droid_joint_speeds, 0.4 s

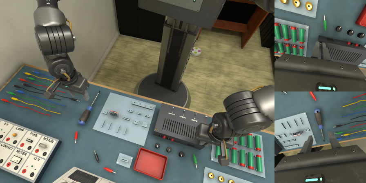R joints 101 14 -122 75 -64 18 -40, 614 -182 148, 0 0 -100, 20 -98 0, 52. L joints 97 40 -126 98 -59 2 -23, 516 342 81, 0 0 -100, 20 -98 0, 8. Torso joints 779. Base. Camera 777 200 719, -45 -28 -85, -50 86 -2

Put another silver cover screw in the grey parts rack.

[0.00, 0.00, 0.00, -0.01, 0.00, 0.00, 0.00, 0.53, 0.09, -0.05, 0.08, 0.14, -0.11, 0.03, 0.18, 0.95, 0.000, 0.000, 0.000, 0.000]
